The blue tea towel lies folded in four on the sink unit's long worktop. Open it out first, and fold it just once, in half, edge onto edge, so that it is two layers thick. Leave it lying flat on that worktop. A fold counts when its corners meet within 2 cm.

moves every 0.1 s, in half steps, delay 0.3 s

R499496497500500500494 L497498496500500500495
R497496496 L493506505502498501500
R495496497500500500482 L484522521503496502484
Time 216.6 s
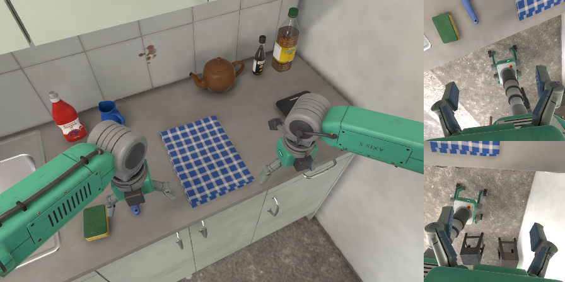C553 R545664351500600500596500528116e613599300 L459654326500600500596500528116e420585251

R493498496 L470542541506494501500
R492498498500500500470 L459560557508490502484
R491496495 L451570567510488503500
R491496495500500500487 L450572568511488504488
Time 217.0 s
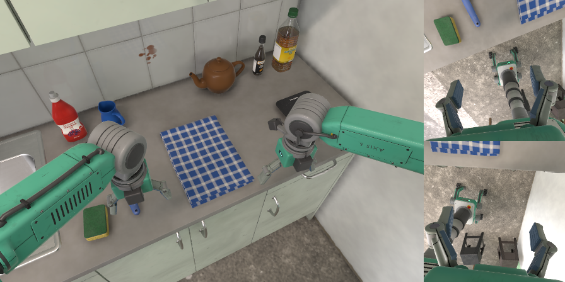C553 R544664350500600500596500528109e612599300 L457657329499600501596501529100e420586252

R490496494 L450572568511488504500e498548554
R490496494500500500486 L451572567511488504489e497552555
R491496495 L450572568511488504500e501556556
R491498495500500500487 L452570569511488504489e505558553
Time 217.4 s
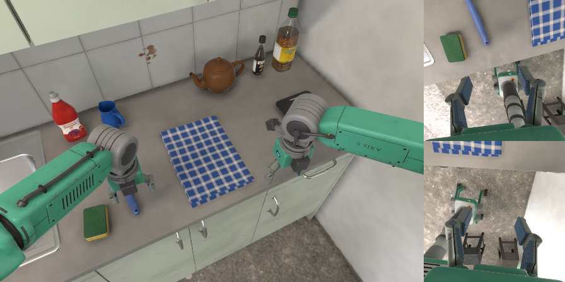C553 R543664350500600500596500528073e612599300 L447672343496600507593501537078e420593261

R492498493 L452572569511488504500e505564553
R492496493500500500493 L452572569513488505494e505568553
R491496495 L457562561510490506500
R493496496 L466546545509492505500
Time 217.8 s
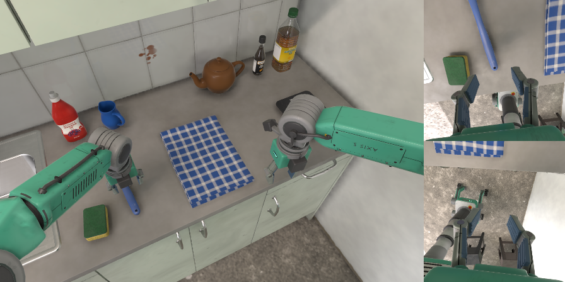C553 R541664350500600500596500528049e610599301 L437687358493599513589500545058e419603271

R496496495 L478526527
L492508509504498500500
L498498499
hold
